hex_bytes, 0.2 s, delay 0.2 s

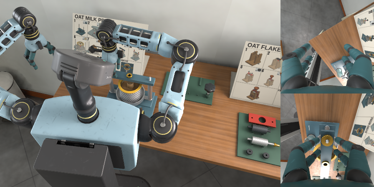R -138 837 762, 0 100 0, 19 0 98, 37, tips 18 -26 131, 19 26 131, -19 25 131, -19 -26 131. L -456 813 815, 0 100 0, 71 0 70, 84, tips 18 50 131, 19 -50 131, -19 -50 131, -19 50 131. Base. Camera 1083, -1 80 60, 100 2 0

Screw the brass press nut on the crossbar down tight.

800800800800800800CED80089B80080075E80080076F7FF8008957FE80080080080080080040C800800800800800800800800800800800800800800800
